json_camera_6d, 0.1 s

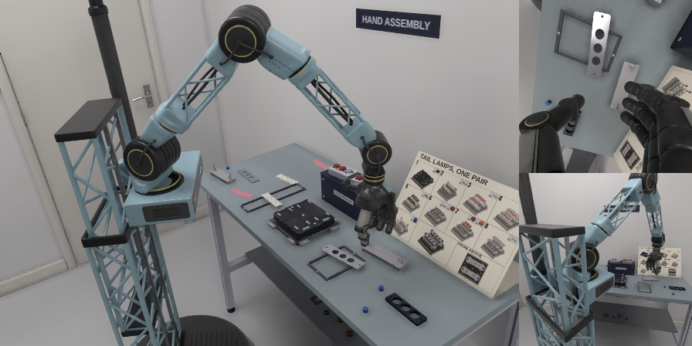R 345 177 1343, 10 88 46, 66 -41 63, 66, tips 0 -49 176, 30 40 178, 0 40 178, -30 40 178. Base. Camera 936, -10 -88 -46
{"arm": {"position": [0.345, 0.177, 1.343], "rotation": [-0.744, -0.236, 0.625, 0.660, -0.405, 0.633], "gripper": 0.066, "thumb": [0.000, -0.049, 0.176], "index": [0.030, 0.040, 0.178], "middle": [0.000, 0.040, 0.178], "ring": [-0.030, 0.040, 0.178]}, "base": [0.000, 0.000, 0.000]}

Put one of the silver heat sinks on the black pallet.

{"arm": {"position": [0.364, 0.186, 1.368], "rotation": [-0.680, -0.268, 0.682, 0.724, -0.387, 0.570], "gripper": 0.062, "thumb": [0.000, -0.044, 0.176], "index": [0.030, 0.040, 0.178], "middle": [0.000, 0.040, 0.178], "ring": [-0.030, 0.040, 0.178]}, "base": [0.000, 0.000, 0.000]}
